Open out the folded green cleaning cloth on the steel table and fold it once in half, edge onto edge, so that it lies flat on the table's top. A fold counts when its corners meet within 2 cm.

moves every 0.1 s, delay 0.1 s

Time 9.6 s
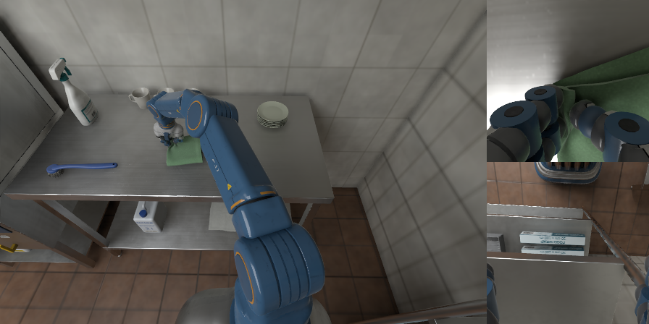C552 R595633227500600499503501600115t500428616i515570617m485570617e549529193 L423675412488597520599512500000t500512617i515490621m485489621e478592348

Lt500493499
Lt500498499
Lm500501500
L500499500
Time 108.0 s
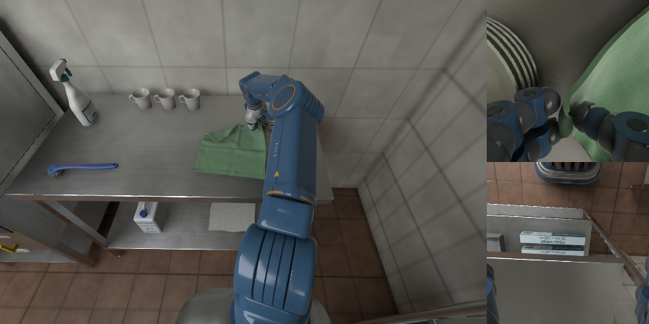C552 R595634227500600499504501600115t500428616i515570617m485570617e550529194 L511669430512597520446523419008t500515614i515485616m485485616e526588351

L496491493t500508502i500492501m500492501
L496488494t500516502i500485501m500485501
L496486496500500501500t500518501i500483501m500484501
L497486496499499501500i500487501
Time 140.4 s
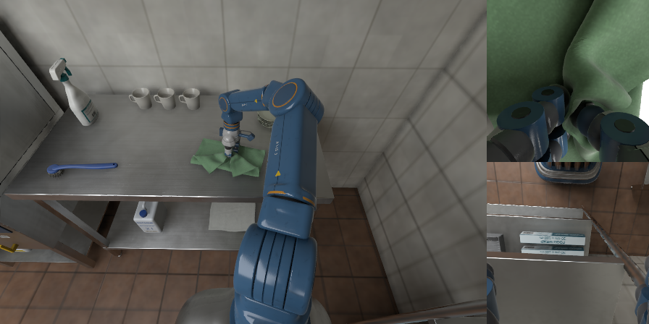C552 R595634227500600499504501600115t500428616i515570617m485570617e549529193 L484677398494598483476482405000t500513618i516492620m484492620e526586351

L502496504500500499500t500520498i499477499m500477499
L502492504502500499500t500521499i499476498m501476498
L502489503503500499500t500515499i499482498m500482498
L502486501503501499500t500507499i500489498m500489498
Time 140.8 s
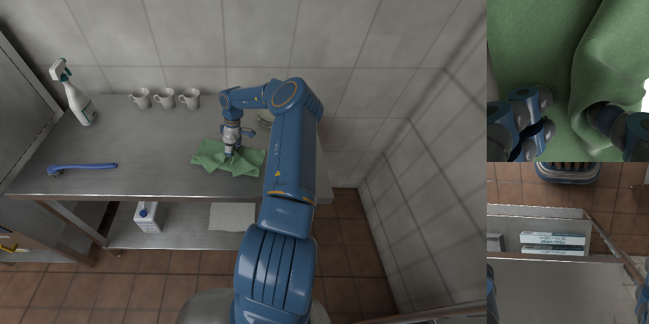C552 R595634227500600499503501600115t500428616i515570617m485570617e549529193 L485674400495599485475485404036t500531617i515473619m485473619e526584351

L500485499503503499500e505486496
L500485498504504499500
L500487497504504499500
L500488494503504499500
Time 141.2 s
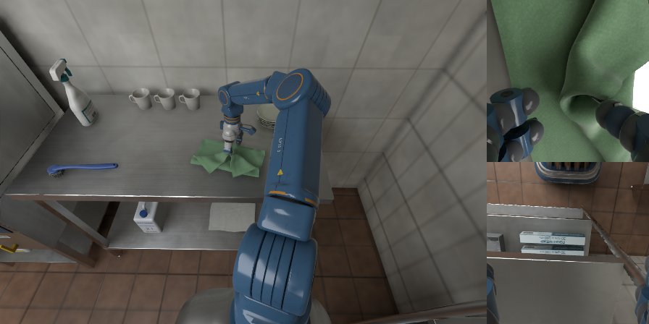C552 R595634227500600499503501600115t500428616i515570617m485570617e550529193 L486668399496600491470491405043t500534616i515468617m485468617e527577349

L500490492503505498500
L500492491503506498500
L500493490503507499500
L500494488502507499500
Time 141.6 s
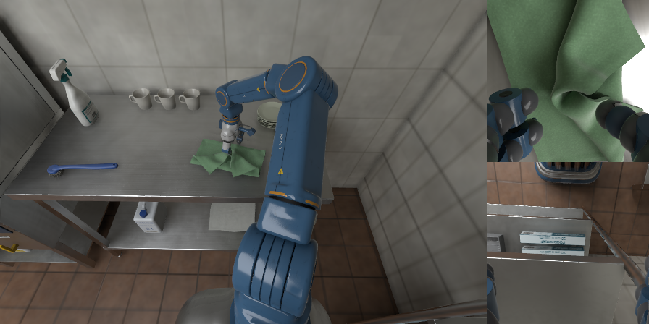C552 R595634227500600499504501600115t500428616i515570617m485570617e550529193 L486664394498600497460496408044t500534616i515468617m485467617e528569346

L501495488502506499500
L501496489502506499500
L500498491501504500500
L500499493501503500500
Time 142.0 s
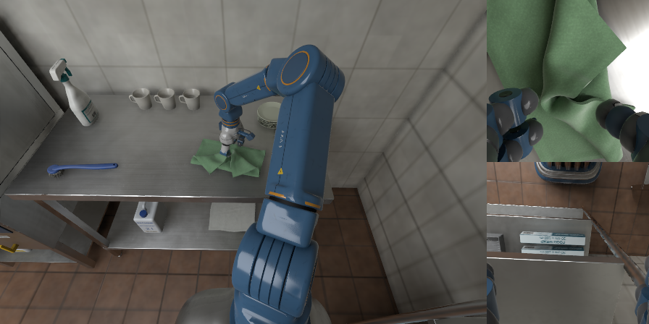C552 R595634227500600499504501600115t500428616i515570617m485570617e550529193 L486663390499600499454499411044t500534616i515468617m485467617e528564343

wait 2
L500500500
hold
Lt500505501i500502501m500502501
Lt500507501
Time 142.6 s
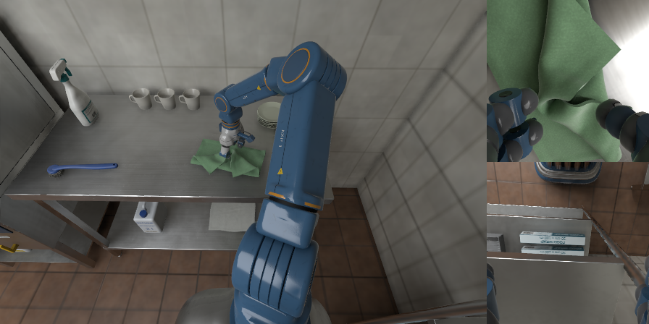C552 R595634227500600499504501600115t500428616i515570617m485570617e550529193 L486663389499600500452499412044t500534616i515468617m485467617e527563343

Lt500507501
Lt500507501i500502501m500502501
Lt500507500i500502500m500502500
Lt500506500i500502500m500502500
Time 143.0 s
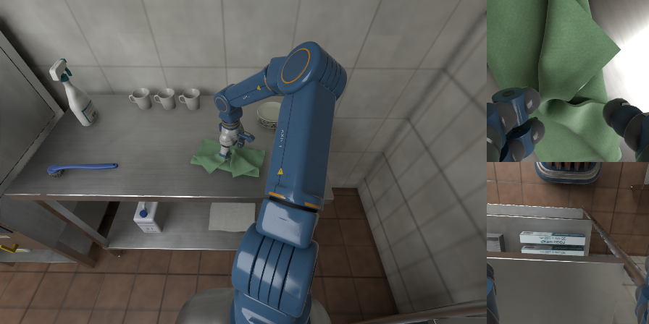C552 R595634227500600499504501600115t500428616i515570617m485570617e550529193 L486663389499600500452499412051t500543617i515470619m485470619e528563343

Lt500505500i500502501m500502501
Lt500505499i500502500m500502500
Lt500505499i500502500m500502500
Lt500505499i500502500m500502500
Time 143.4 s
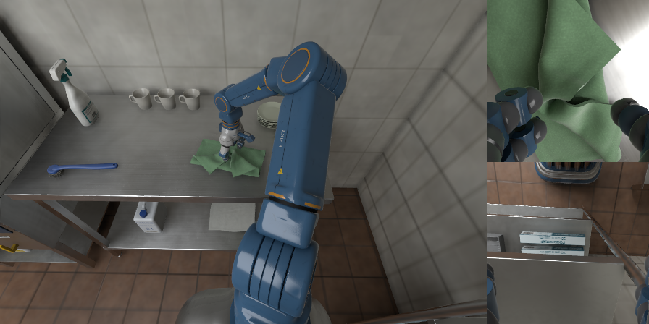C552 R595634227500600499504501600115t500428616i515570617m485570617e550529193 L486663389499600500452499412054t500548617i515471619m485471619e528563343

Lt500504499i500502500m500502500
Li500502500m500502500
Lt500502500i500502500m500502500
Li500504499m500504499
Li500502500m500502500
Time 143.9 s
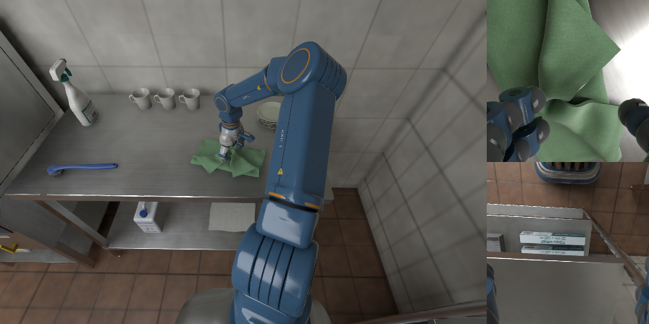C552 R595634227500600499503501600115t500428616i515570617m485570617e550529193 L486663389499600500452499412056t500553616i515475619m485475619e528563343

Li500502500m500502500
Li500502500m500502500
Li500502500m500502500
Li500502500m500502500
Li500502500m500502500
Li500502500m500502500
Li500502500m500502500
Li500502500m500502500
Li500502500m500502500
Li500502500m500502500
Li500502500m500502500
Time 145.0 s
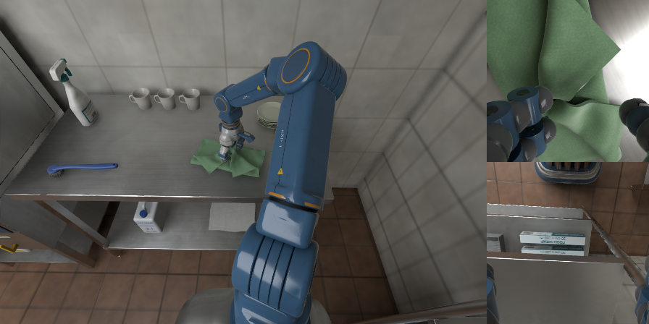C552 R595634227500600499503501600115t500428616i515570617m485570617e550529193 L486663389499600500452499412050t500553616i515480619m485480619e528563343

L500500499i500502500m500502500
L502500498i500502500m500502500
L504500496501500499500i500502500m500502500
L506501493502500498500i500502500m500502500
L507502490503500498500i500502500m500502500
